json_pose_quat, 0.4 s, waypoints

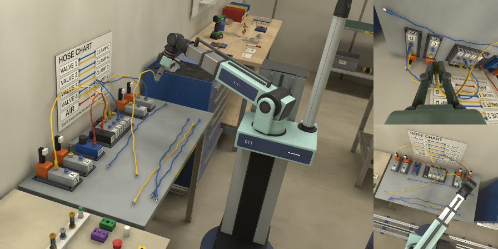R -161 -640 247, 11 -32 -94, 95 33 0, 11. Base. Camera 1712 34 1020, -86 -22 -46, -30 94 12
{"arm": {"position": [-0.161, -0.640, 0.247], "rotation": [0.137, 0.572, 0.803, -0.099], "gripper": 0.011}, "base": [0.000, 0.000, 0.000]}

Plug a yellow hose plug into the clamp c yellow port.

{"arm": {"position": [-0.146, -0.716, 0.145], "rotation": [0.218, 0.668, 0.676, -0.219], "gripper": 0.000}}
